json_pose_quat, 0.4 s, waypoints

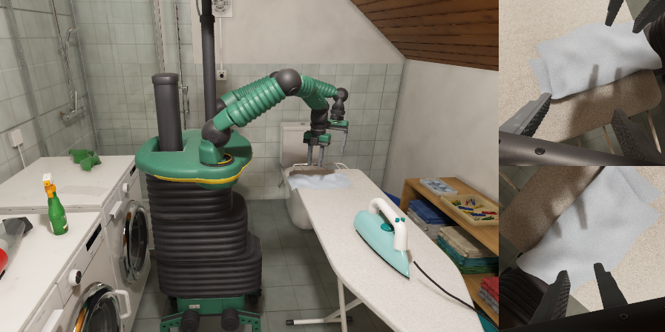R 494 0 984, 0 1 -100, 85 -53 -1, 36. L 605 114 1009, -14 -27 -95, -86 50 -2, 86. Base. Camera 123 -1332 1524, 5 92 -38, 100 -5 0
{"right": {"position": [0.494, 0.000, 0.984], "rotation": [0.007, -0.874, -0.485, -0.002], "gripper": 0.036}, "left": {"position": [0.605, 0.114, 1.009], "rotation": [0.127, 0.491, -0.858, 0.083], "gripper": 0.086}, "base": [0.000, 0.000, 0.000]}

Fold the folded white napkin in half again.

{"right": {"position": [0.539, -0.003, 0.960], "rotation": [0.009, -0.796, -0.605, -0.007], "gripper": 0.019}, "left": {"position": [0.607, 0.134, 1.003], "rotation": [0.158, 0.540, -0.819, 0.114], "gripper": 0.092}}
